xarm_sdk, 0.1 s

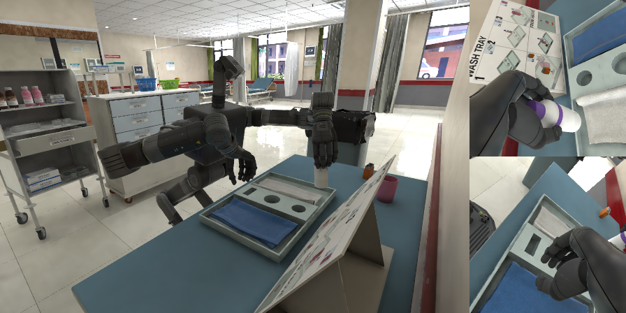R 374 -259 123, 0 0 -100, 1 100 0, 21, tips 15 28 125, 21 65 125, 4 65 125, -13 65 122, -27 67 109. L 576 -60 165, 14 1 -99, -34 94 -4, 37, tips 15 -20 124, 21 -72 125, 4 -72 126, -13 -66 121, -28 -68 109. Base. Camera 834 -821 465, -60 72 -34, 77 63 -3
right.set_servo_cartesian([374.1, -259.3, 123.2, 179.9, -0.2, 179.6])
right.set_gripper_position(190)
right.move_thumb(14.9, 28.5, 124.5)
right.move_index(20.8, 64.8, 125.1)
right.move_middle(4.0, 64.9, 125.3)
right.move_ring(-12.7, 65.3, 121.8)
right.move_little(-27.1, 67.4, 109.3)
left.set_servo_cartesian([575.9, -60.1, 164.9, -177.6, 7.8, -159.8])
left.set_gripper_position(328)
left.move_thumb(14.6, -19.7, 124.3)
left.move_index(21.4, -71.5, 125.4)
left.move_middle(4.2, -72.0, 125.9)
left.move_ring(-12.7, -65.6, 121.5)
left.move_little(-27.8, -67.5, 109.1)
base.move(0.0, 0.0, 0.0)

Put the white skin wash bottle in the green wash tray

right.set_servo_cartesian([374.2, -259.4, 123.1, 179.8, -0.2, 179.6])
right.move_thumb(14.8, 28.5, 124.5)
right.move_middle(4.1, 64.9, 125.2)
right.move_little(-27.0, 67.6, 109.3)
left.set_servo_cartesian([562.0, -112.8, 163.7, -176.9, 9.4, -159.7])
left.set_gripper_position(194)
left.move_thumb(15.7, -36.2, 121.2)
left.move_index(20.7, -62.6, 123.5)
left.move_middle(4.6, -64.0, 123.6)
left.move_ring(-12.8, -65.5, 121.5)
left.move_little(-27.7, -67.4, 109.0)
